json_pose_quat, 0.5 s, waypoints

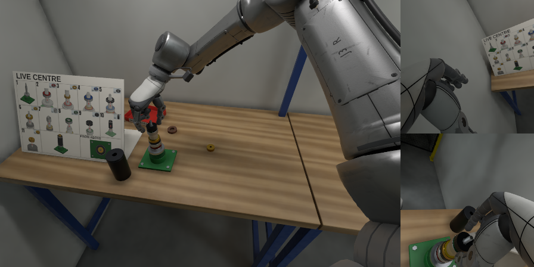R 634 -45 170, 1 0 -100, -31 95 0, 25, tips 14 22 134, 17 80 135, 7 47 80, -11 44 71. L 460 523 501, 0 0 -100, -100 0 0, 104, tips 9 10 133, 25 -112 135, 7 -113 135, -11 -113 131. Base. Head -20 41. Camera 134 -28 557, 70 -26 -66, -34 -94 0
{"right": {"position": [0.634, -0.045, 0.170], "rotation": [0.007, -0.160, 0.987, 0.000], "gripper": 0.025, "thumb": [0.014, 0.022, 0.134], "index": [0.017, 0.080, 0.135], "middle": [0.007, 0.047, 0.080], "ring": [-0.011, 0.044, 0.071]}, "left": {"position": [0.460, 0.523, 0.501], "rotation": [0.001, 0.707, -0.707, 0.000], "gripper": 0.104, "thumb": [0.009, 0.010, 0.133], "index": [0.025, -0.112, 0.135], "middle": [0.007, -0.113, 0.135], "ring": [-0.011, -0.113, 0.131]}, "base": [0.000, 0.000, 0.000], "head": [-0.351, 0.724]}

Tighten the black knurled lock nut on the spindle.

{"right": {"position": [0.635, -0.046, 0.168], "rotation": [0.000, -0.629, 0.778, -0.002], "ring": [-0.011, 0.043, 0.072]}, "left": {"position": [0.460, 0.524, 0.500]}}
